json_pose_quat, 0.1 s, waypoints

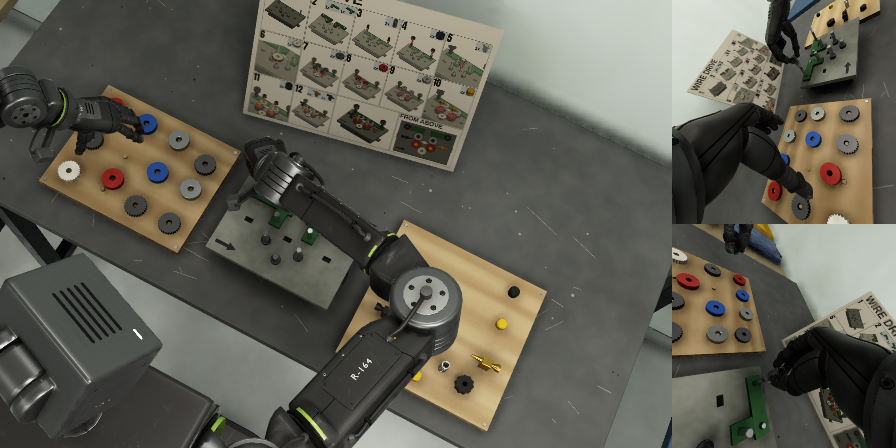R 531 43 121, 1 2 -100, 70 71 2, 7, tips 12 29 104, 20 49 105, 5 48 106, -8 36 48, -19 35 44. L 450 282 144, 0 0 -100, -71 71 0, 81, tips 13 10 103, 18 -89 104, 3 -90 105, -11 -90 102, -24 -88 86. Base. Camera 34 -251 1396, 35 10 -93, 46 -89 8
{"right": {"position": [0.531, 0.043, 0.121], "rotation": [0.003, 0.379, 0.925, 0.010], "gripper": 0.007, "thumb": [0.012, 0.029, 0.104], "index": [0.020, 0.049, 0.105], "middle": [0.005, 0.048, 0.106], "ring": [-0.008, 0.036, 0.048], "little": [-0.019, 0.035, 0.044]}, "left": {"position": [0.450, 0.282, 0.144], "rotation": [0.001, 0.382, -0.924, 0.000], "gripper": 0.081, "thumb": [0.013, 0.010, 0.103], "index": [0.018, -0.089, 0.104], "middle": [0.003, -0.090, 0.105], "ring": [-0.011, -0.090, 0.102], "little": [-0.024, -0.088, 0.086]}, "base": [0.000, 0.000, 0.000]}

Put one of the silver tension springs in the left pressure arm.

{"right": {"position": [0.532, 0.043, 0.109], "rotation": [0.003, 0.383, 0.924, 0.011], "gripper": 0.000, "thumb": [0.012, 0.036, 0.102], "index": [0.020, 0.045, 0.104], "middle": [0.005, 0.043, 0.103], "ring": [-0.009, 0.036, 0.047], "little": [-0.018, 0.035, 0.044]}, "left": {"position": [0.450, 0.281, 0.144]}}
